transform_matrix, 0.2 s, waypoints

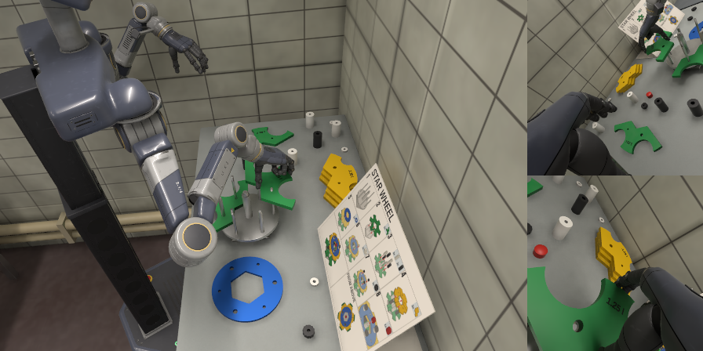R 392 -278 158, -1 -10 -99, 100 0 -1, 92, tips 15 -6 124, 24 101 125, 6 101 126, -10 43 56, -19 37 58. L 372 224 314, 10 -18 -98, -46 86 -21, 96, tips 15 12 123, 21 -106 124, 4 -106 125, -13 -107 122, -28 -104 102. Base. Camera -30 -1004 974, 34 64 -69, 84 -53 -7
right matrix: -0.002 1.000 -0.012 0.392 0.995 0.000 -0.100 -0.278 -0.099 -0.012 -0.995 0.158; gripper: 0.092; thumb: 0.015 -0.006 0.124; index: 0.024 0.101 0.125; middle: 0.006 0.101 0.126; ring: -0.010 0.043 0.056; little: -0.019 0.037 0.058
left matrix: -0.883 -0.459 0.097 0.372 -0.469 0.864 -0.183 0.224 0.000 -0.207 -0.978 0.314; gripper: 0.096; thumb: 0.015 0.012 0.123; index: 0.021 -0.106 0.124; middle: 0.004 -0.106 0.125; ring: -0.013 -0.107 0.122; little: -0.028 -0.104 0.102
base: 0.000 0.000 0.000

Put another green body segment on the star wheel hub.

right matrix: -0.001 1.000 -0.013 0.392 0.995 0.000 -0.100 -0.278 -0.100 -0.013 -0.995 0.117; gripper: 0.078; thumb: 0.016 0.040 0.122; index: 0.022 0.077 0.128; middle: 0.006 0.080 0.126; little: -0.018 0.037 0.059
left matrix: -0.881 -0.463 0.100 0.371 -0.474 0.862 -0.181 0.225 -0.002 -0.206 -0.978 0.314
